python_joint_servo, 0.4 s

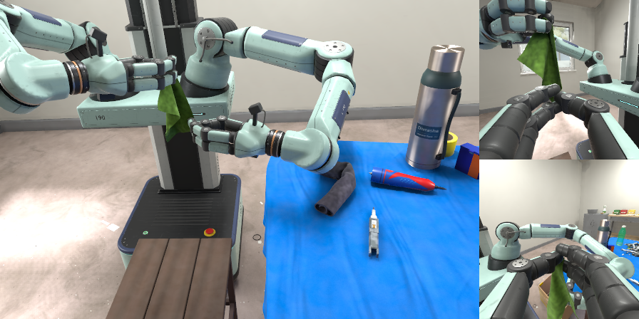R joints -2 65 35 62 -4 108 -43, 522 176 1054, -68 72 -14, 73 68 -9, 0, tips 0 -4 175, 15 3 177, -15 5 178. L joints -116 -77 -112 85 -32 107 -48, 512 220 904, -30 -95 9, -95 30 0, 0, tips 0 2 175, 15 -7 178, -15 3 175. Torso joints 403. Camera 1281 391 1277, -85 -8 -52, -6 100 -7
right.servo_j([-0.041, 1.130, 0.610, 1.086, -0.078, 1.880, -0.758])
right.gripper.move(0.000)
right.move_thumb(0.000, -0.004, 0.175)
right.move_index(0.015, 0.003, 0.177)
right.move_middle(-0.015, 0.005, 0.178)
left.servo_j([-2.016, -1.338, -1.959, 1.487, -0.555, 1.860, -0.836])
left.gripper.move(0.000)
left.move_thumb(0.000, 0.002, 0.175)
left.move_index(0.015, -0.007, 0.178)
left.move_middle(-0.015, 0.003, 0.175)
torso.move(0.403)

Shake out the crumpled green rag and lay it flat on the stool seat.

right.move_thumb(0.000, 0.021, 0.160)
right.move_index(0.015, -0.018, 0.166)
right.move_middle(-0.015, -0.017, 0.166)
left.move_thumb(0.000, -0.023, 0.159)
left.move_index(0.015, 0.016, 0.166)
left.move_middle(-0.015, 0.017, 0.167)
